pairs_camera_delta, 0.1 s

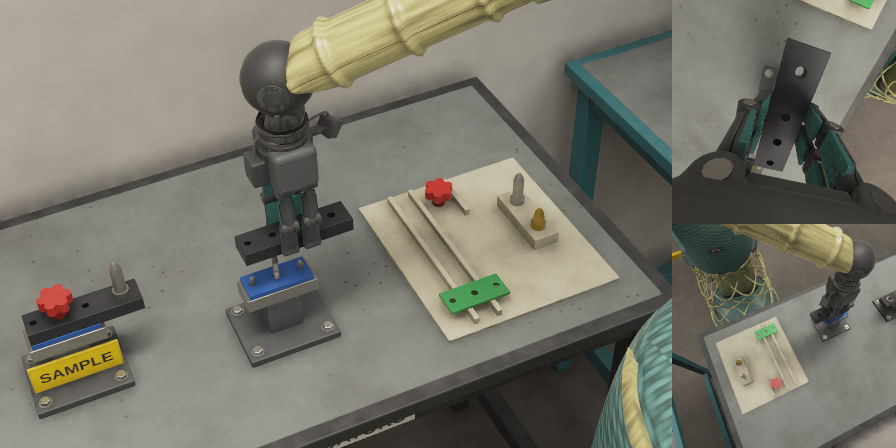R -56 3 1438, 5 74 67, 41 60 -69, 40. Camera 1996, -5 -74 -68

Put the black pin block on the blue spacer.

position x=-1 y=+8 z=+6 rotation rx=+0.0 ry=+0.5 rz=+0.4 grip=-40
